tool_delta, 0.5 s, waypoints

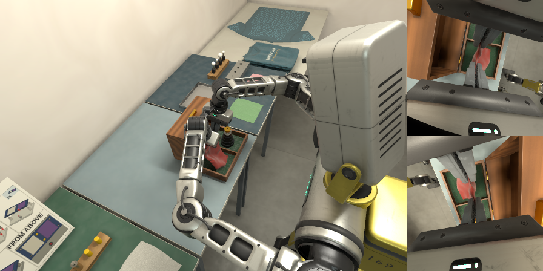R -3 732 697, -16 98 -8, -89 -11 45, 5. L -30 731 645, 12 89 45, 89 11 -45, 3. Base. Camera 910, -5 73 68, 100 6 0

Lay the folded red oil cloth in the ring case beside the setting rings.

R490496576459500495502 L464505568537500519497
